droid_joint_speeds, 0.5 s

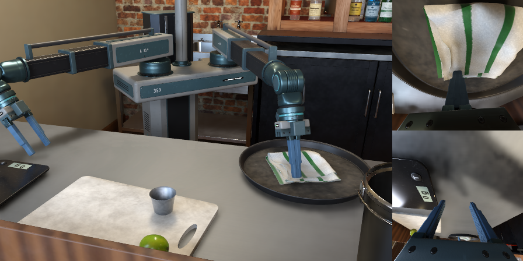R joints 69 125 125 31 -103 -111, 377 -687 962, 39 38 -84, -71 71 0, 60. L joints -21 167 184 -2 -67 4, 841 -123 942, 37 -11 -92, 29 96 0, 0. Torso joints 673. Camera 1455 -768 1407, -81 45 -38, 49 87 0

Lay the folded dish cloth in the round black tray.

[0.00, 0.000, 0.000, 0.00, 0.00, 0.00, 0.25, -0.02, 0.002, 0.002, -0.01, 0.00, 0.02, 1.00, 0.000]
